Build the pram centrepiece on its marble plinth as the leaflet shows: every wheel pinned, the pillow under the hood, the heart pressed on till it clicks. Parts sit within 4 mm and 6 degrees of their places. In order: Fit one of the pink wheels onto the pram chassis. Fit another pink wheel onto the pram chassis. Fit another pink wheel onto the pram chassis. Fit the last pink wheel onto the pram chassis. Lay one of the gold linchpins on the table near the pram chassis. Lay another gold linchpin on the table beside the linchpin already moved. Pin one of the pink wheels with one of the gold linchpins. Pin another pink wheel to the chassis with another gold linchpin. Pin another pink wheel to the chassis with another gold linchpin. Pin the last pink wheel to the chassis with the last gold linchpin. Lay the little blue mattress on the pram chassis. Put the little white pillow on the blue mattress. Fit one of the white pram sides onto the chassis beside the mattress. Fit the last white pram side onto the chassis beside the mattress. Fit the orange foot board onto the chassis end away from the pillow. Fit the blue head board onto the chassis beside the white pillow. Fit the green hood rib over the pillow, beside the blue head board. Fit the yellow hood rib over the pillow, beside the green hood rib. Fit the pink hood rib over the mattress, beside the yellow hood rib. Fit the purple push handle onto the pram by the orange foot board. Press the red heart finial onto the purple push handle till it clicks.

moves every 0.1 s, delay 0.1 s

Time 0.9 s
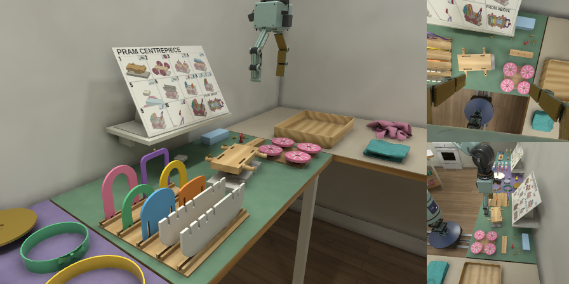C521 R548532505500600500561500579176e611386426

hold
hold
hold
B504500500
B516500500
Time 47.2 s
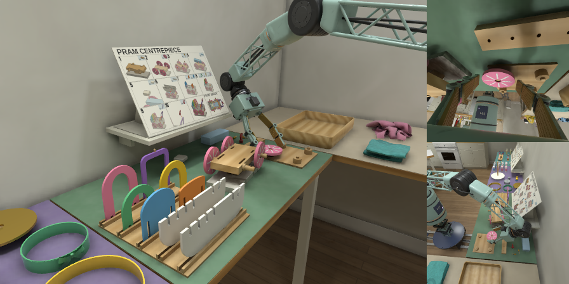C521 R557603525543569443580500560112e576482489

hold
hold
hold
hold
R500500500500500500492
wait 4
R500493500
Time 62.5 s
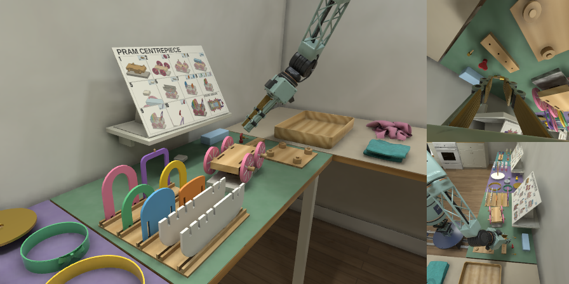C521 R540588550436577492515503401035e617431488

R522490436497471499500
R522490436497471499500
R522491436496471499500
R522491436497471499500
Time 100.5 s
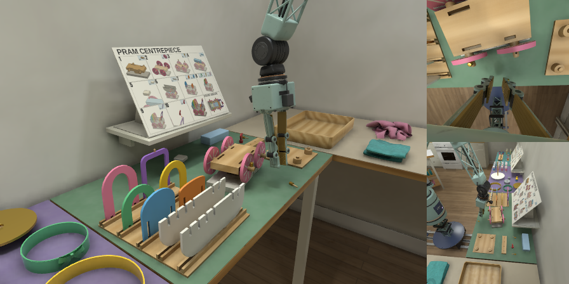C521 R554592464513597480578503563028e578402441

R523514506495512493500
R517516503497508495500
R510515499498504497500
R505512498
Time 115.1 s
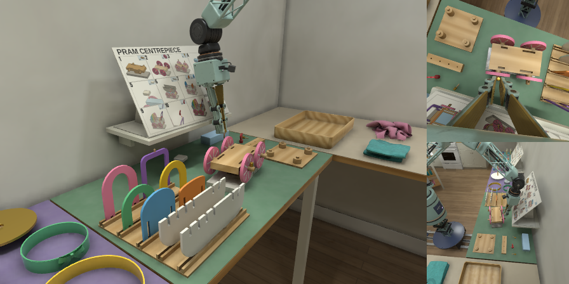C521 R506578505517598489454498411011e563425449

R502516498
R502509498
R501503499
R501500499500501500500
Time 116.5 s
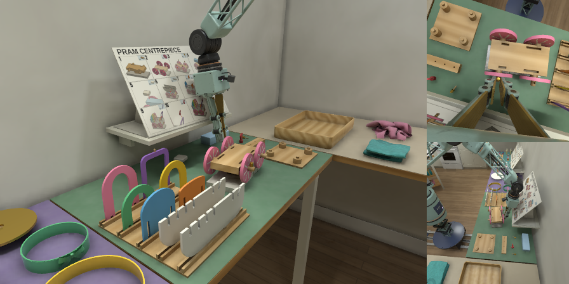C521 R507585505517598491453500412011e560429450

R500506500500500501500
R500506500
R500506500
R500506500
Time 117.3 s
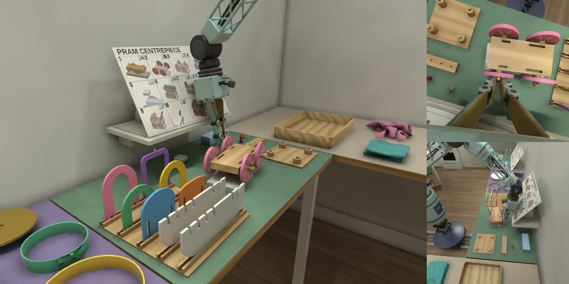C521 R507590505516598491453500412011e559431451

hold
R500501500500500500515
R500501500500500500510
hold
hold
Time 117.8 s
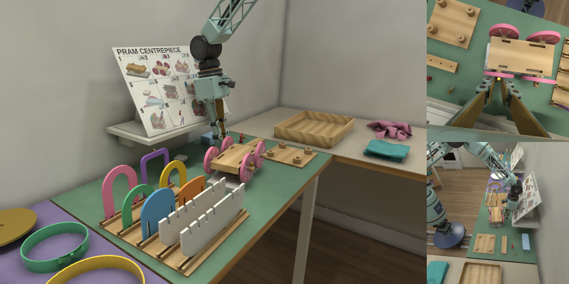C521 R507590505516598491453500412021e559431451

R500500500
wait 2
R499494501
R498487502
R499479505500498500500
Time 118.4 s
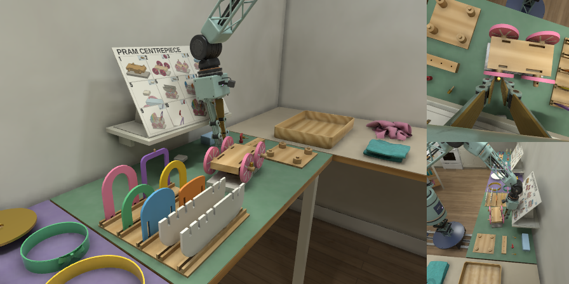C521 R507588505516598491453500412021e559431451

R502475509500496501500
R507470517499493503500
R512465524498489505500
R517460532498485506500
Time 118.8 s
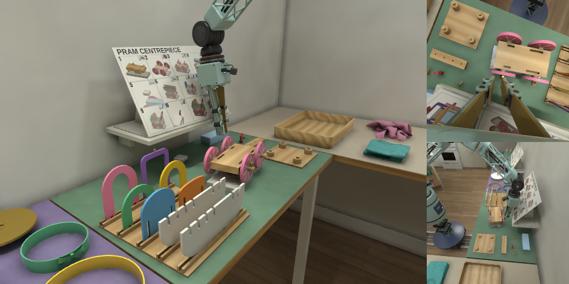C521 R508577510514599492460498408021e563425450

R519457537498482507531
R519465540497481507500
R519478542497480508500
R519496542497479508500
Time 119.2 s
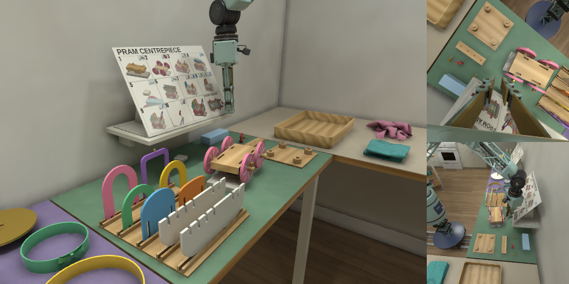C521 R516561526506599491487492401024e576417455

R519508542498479509500
R517522543498478509500
R517529543498478509500
R517533543498478510500
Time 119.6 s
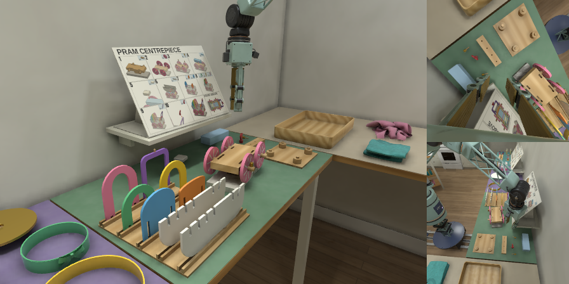C521 R524565544497599487520488403052e584423467

R517534543499478510500
R518534545499477511500
R517535545499477511500
R517533544499478510500
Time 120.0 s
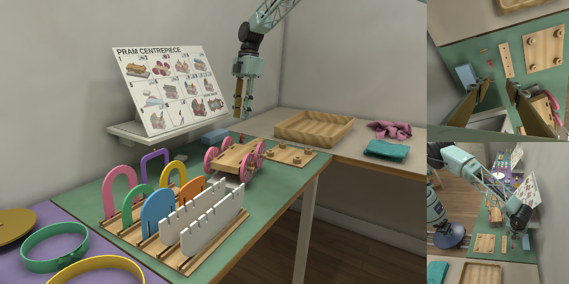C521 R532579562488597481553490416052e591441483

R515531539499480509500
R513528535499482509500
R512526532499485508500
R509524524500488506500
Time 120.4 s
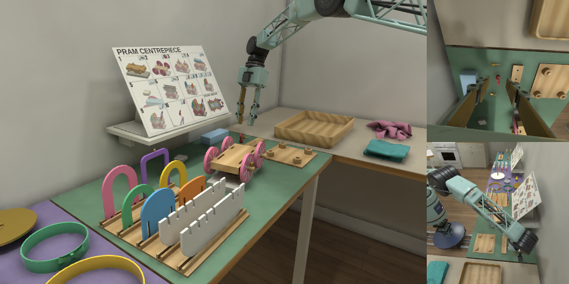C521 R538590578483595474576496435052e598468497

R505523515500492505500
R500520506500495503500
R498516501
R498510498
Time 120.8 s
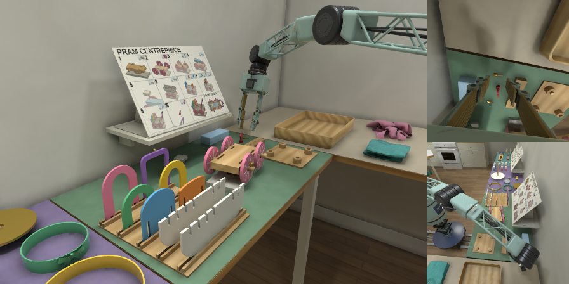C521 R540599584481594471583499445052e601489503

hold
hold
hold
hold
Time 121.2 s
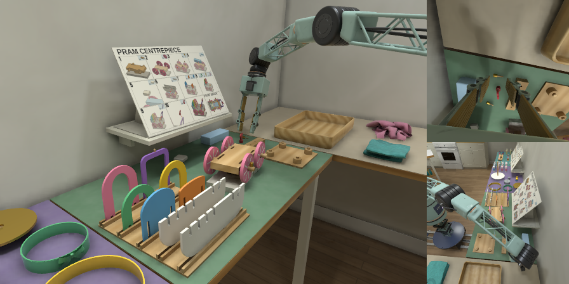C521 R540600583481594471583500444052e600490503

R500501500
R499504499
R498508497501499500500
R497512496
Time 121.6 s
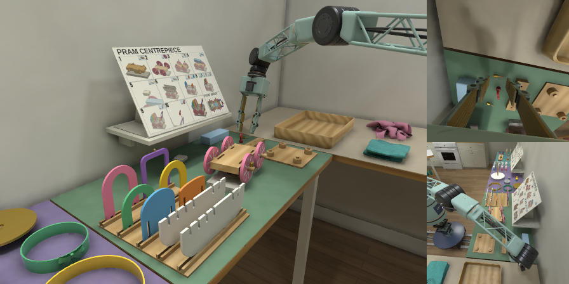C521 R540601583481594471583500444052e600490503

R497514495500499500500
R498514496500499500500
R498511497
hold
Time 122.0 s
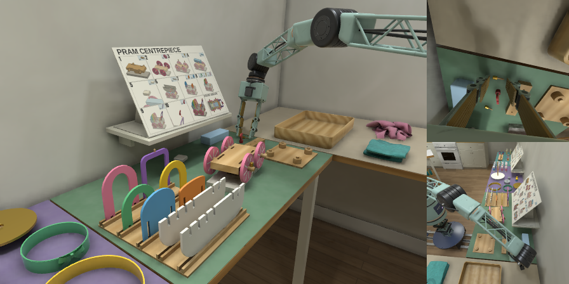C521 R539607581482594471584500446052e599491502

hold
R500500500
R500500500500500500474
hold
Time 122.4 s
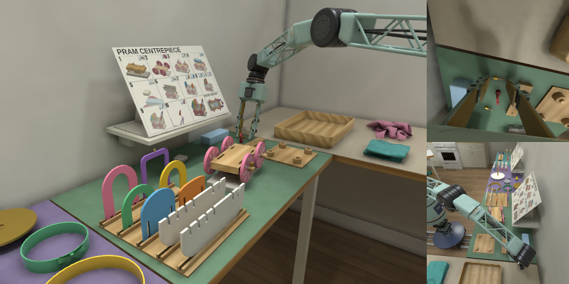C521 R539608581482594471584500446052e599491502

hold
hold
hold
hold
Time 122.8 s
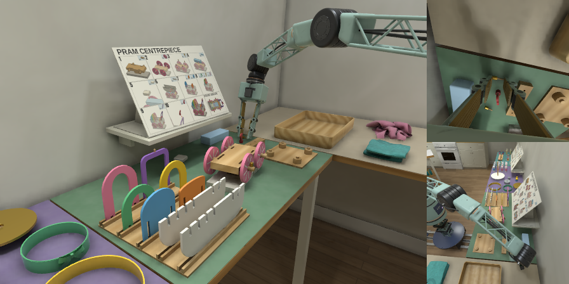C521 R539608581482594471584500446035e599491502

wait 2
R500494499
R500487498
R500478492500497500500
R499473484500493500500
R499464474500489500500
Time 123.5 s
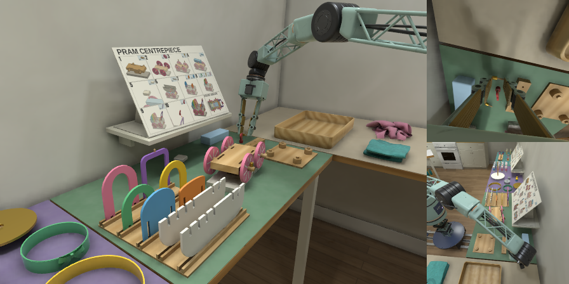C521 R539603580481594471585501447035e599485501

R500455467500487499500
R501450462499485498500
R500450458499482498500
R500455452498480498500
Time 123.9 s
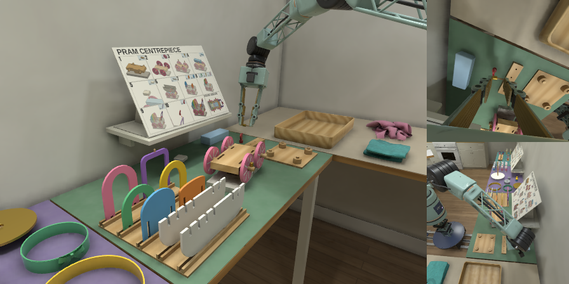C521 R538586567485594470593503463035e597459494

R501461447498478498500
R503472442497476498500
R503482438497474497500
R504492436498474497500
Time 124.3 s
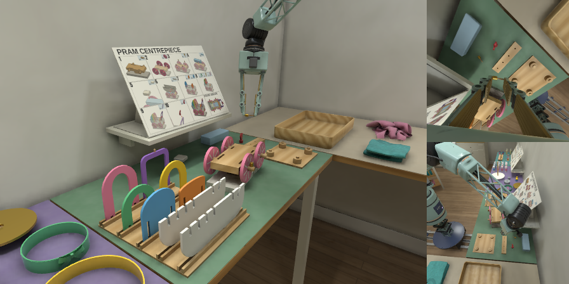C521 R539570545495595468600503493035e593435480

R504497435498474497500
R505499435498473498500
R505499435498473498500
R505499435498474498500
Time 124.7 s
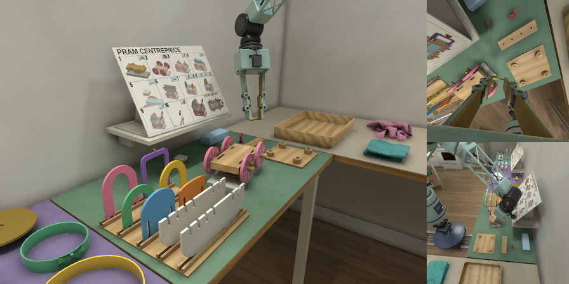C521 R540568518509595469595501530035e587419465

R504499435499474498500
R504500435499473498500
R504501435499473498500
R504507438499473499500
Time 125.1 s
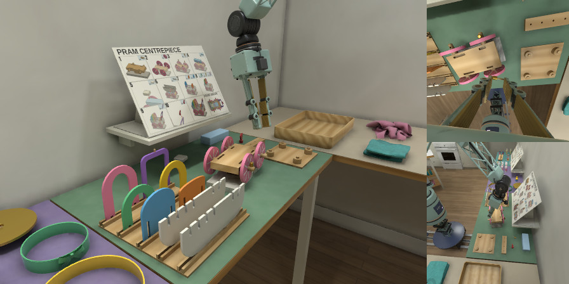C521 R542568490521595475577500564035e580406448

R504514441498474499500
R504523445498474499500
R503531450499473499500
R503540455499473499500
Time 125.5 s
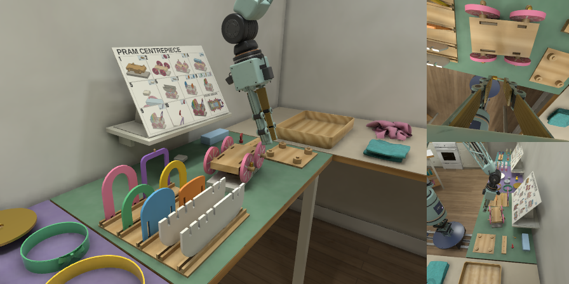C521 R543574465530594485546500589035e572400432

R503545460499474500500
R503547465499476500500
R502542469500479501500
R501535476500483502500
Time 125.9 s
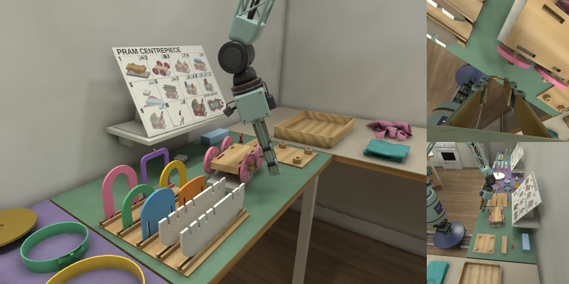C521 R545592448535593497509500600035e558407423

R502526482500487502500
R501518488499492501500
R500513493499495501500
R501510497
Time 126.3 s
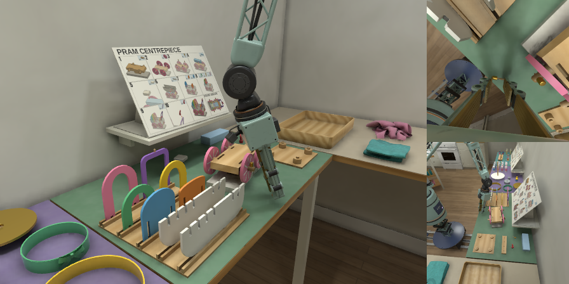C521 R545604439534594504489500599035e549413418

R501508499
R500504500
hold
hold
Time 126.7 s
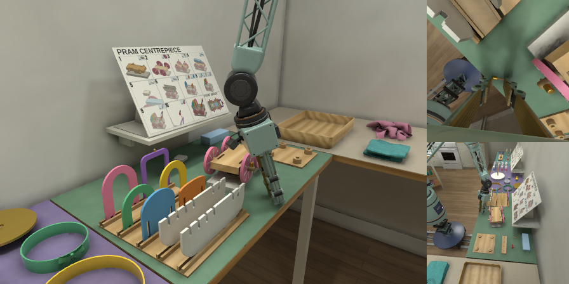C521 R545608439534594504487500599035e547415418

R500500500
hold
hold
R500500500500500500514
R500500500500500500513
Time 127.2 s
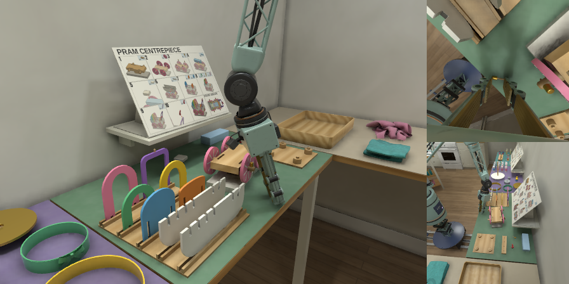C521 R545608439534594504487500599035e547415418

hold
hold
hold
hold
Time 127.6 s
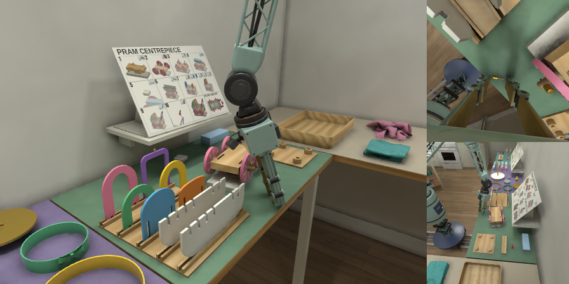C521 R545608439534594504487500599048e547415418

hold
hold
R498494500
R495487499501500500482
R494482498501499499500
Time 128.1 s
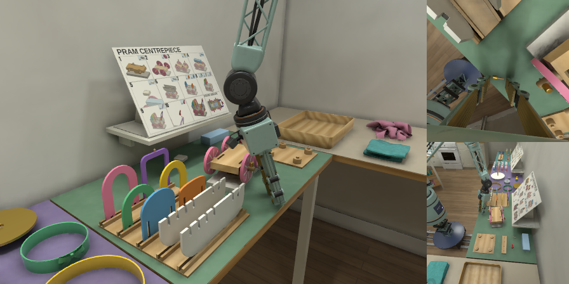C521 R545606439534594504487500599048e548415418

R494484498501498499500
R497490497503496497500
R500496495506493495500
R502501491510488493500
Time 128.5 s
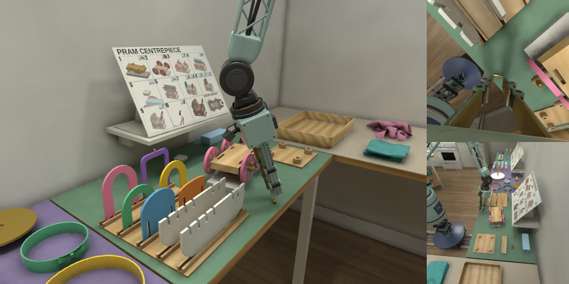C521 R543600438536593509483497598030e549410413

R503503489513484490500
R503503487515481489500
R502503487517480488500
R503503486518479488500
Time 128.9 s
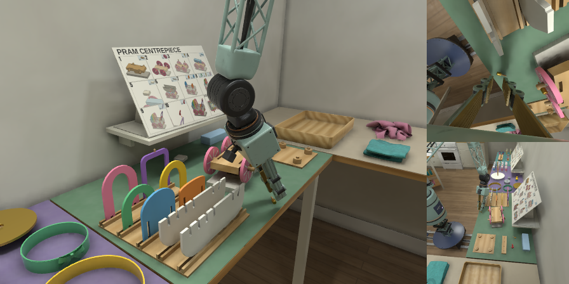C521 R544601433543584533460485590030e539415398

R502503486518479487500
R503503486517479487500
R503503486517479488500
R503503486517479488500
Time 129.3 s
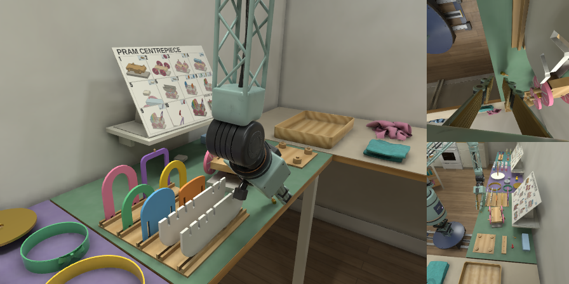C521 R545602427542566563432476570030e525427376

R503503486518479488500
R502503485518479488500
R503503485517479488500
R503504485517479488500
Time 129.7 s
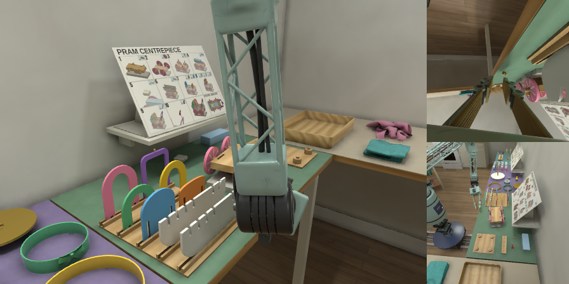C521 R546603421528543586412477541030e513447352

R503503486517479488500
R502503486517479488500
R503503486517480488500
R502503488515483490500
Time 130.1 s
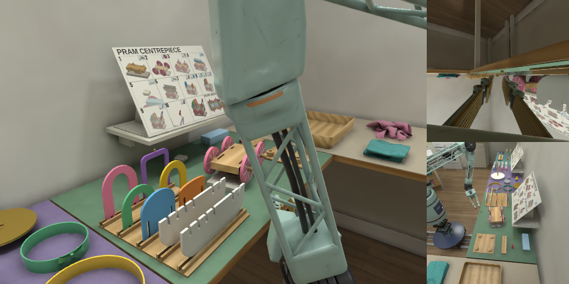C521 R547604416506519598401488509030e507472329

R502503491512486492500
R501503498508490495500
R500504504506493496500
R500504509
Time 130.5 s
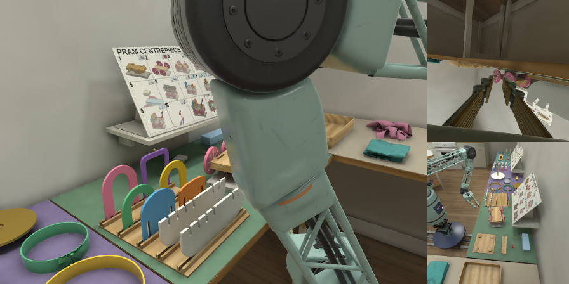C521 R548605413489505599401498489030e506494317

R499504510
R499503506501499500500
R500501503
R500500500
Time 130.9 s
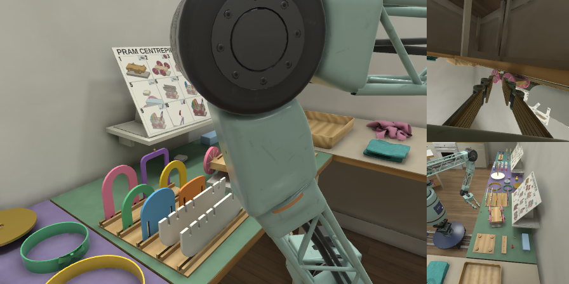C521 R547607416487503599401500487030e504500321

hold
hold
R499501504
R498502508
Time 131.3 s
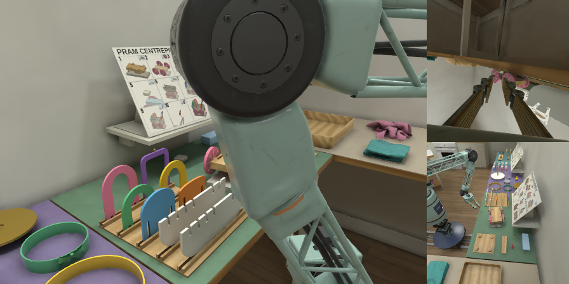C521 R547607416487502599401500487030e504501321

R497504514500501500500
R497505518
R497505520
R497505518
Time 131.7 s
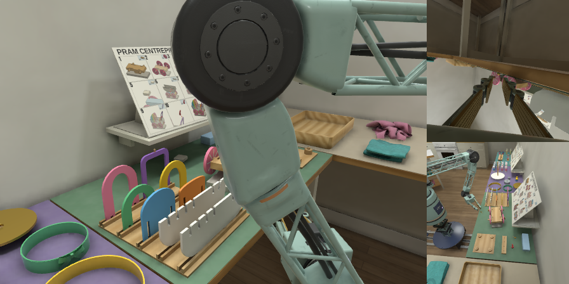C521 R546609423488502599401500488030e503501329

R498505517
R498506517
R498504514
R499503510
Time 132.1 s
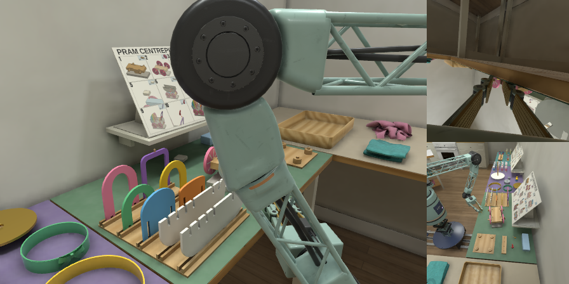C521 R545611430488502599401500488030e501504341

R500502505
hold
hold
hold
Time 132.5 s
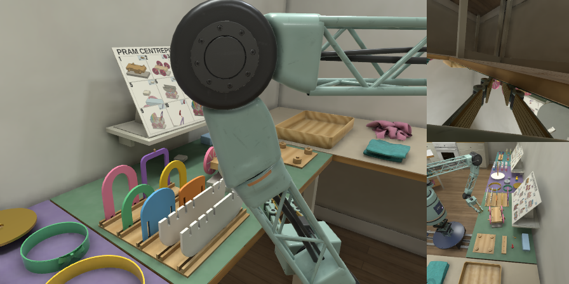C521 R545611432488502599401500488030e501504345

R500501500500500501490
R500501501500500501490
R500501501500500500470
R499501500
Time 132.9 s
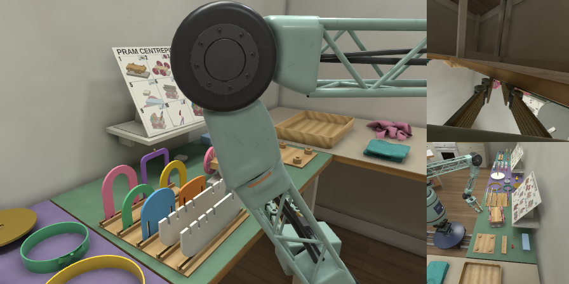C521 R545611432488502599401500488021e501505345

hold
hold
hold
hold
R499494500
